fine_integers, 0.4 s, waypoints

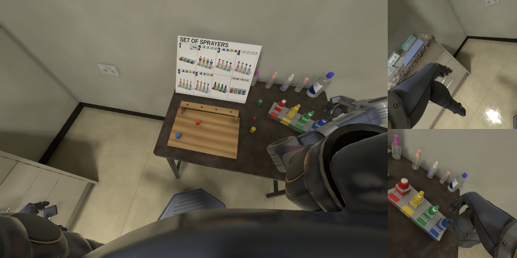R 349 -682 157, 5 -3 -100, 81 -59 6, 24, tips 15 28 124, 24 66 125, 6 66 125, -10 40 66, -22 39 60. L 179 429 165, 0 0 -100, -77 -64 0, 96, tips 15 12 123, 21 -106 124, 4 -106 125, -13 -107 122, -28 -104 102. Base. Camera 95 -16 743, 46 -10 -88, -21 -98 0
34873,-68170,15655,27548,14019,423,2365,1473,2751,12392,2352,6599,12520,577,6631,12463,-981,4044,6591,-2153,3892,5971,17946,42930,16484,28475,-13257,-5,9600,1504,1198,12309,2111,-10566,12424,401,-10619,12530,-1255,-10690,12154,-2815,-10436,10223,0,0,0

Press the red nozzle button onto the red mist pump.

41902,-53998,14329,27036,15612,214,2387,1479,2741,12394,2350,6602,12521,578,6624,12466,-983,4041,6595,-2058,3880,5984,17965,42991,16443,28464,-13253,8,9600,1501,1197,12309,2112,-10566,12424,401,-10619,12530,-1257,-10691,12154,-2816,-10436,10223,11,-14,0
